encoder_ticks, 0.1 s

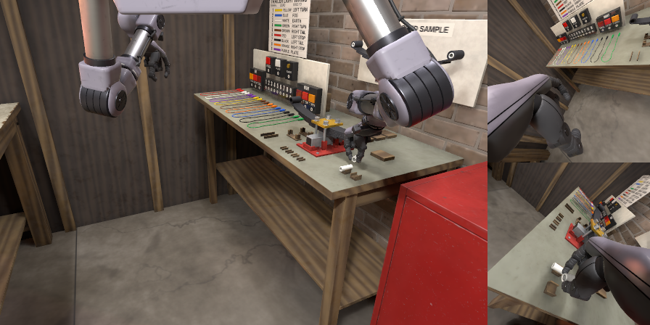R joints -28 32 108 38 -39 -27, 334 -388 935, 9 -11 -99, 87 49 2, 3, tips 11 33 123, 21 57 125, 5 45 63, -12 42 56, -28 40 51. L joints 1 10 129 8 -92 6, 441 300 1143, 0 0 -100, -100 1 0, 38, tips 15 -10 115, 24 -82 117, 5 -43 74, -11 -40 66, -27 -38 59. Torso joints 758. Base. Camera -671 -229 1353, 89 18 -41, 19 -98 -1
1729,2412,3280,2478,1600,1736,3,11,33,123,21,57,125,5,45,63,-12,42,56,-28,40,51,2057,2163,3518,2143,996,2117,38,15,-10,115,24,-82,117,5,-43,74,-11,-40,66,-27,-38,59,758,0,0,2048

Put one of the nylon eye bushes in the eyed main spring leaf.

1703,2511,3376,2516,1577,1754,0,18,46,119,20,45,120,5,45,63,-12,43,55,-27,40,51,2057,2163,3519,2142,996,2117,38,16,-10,115,24,-82,117,5,-43,74,-11,-40,66,-27,-38,59,758,0,0,2048
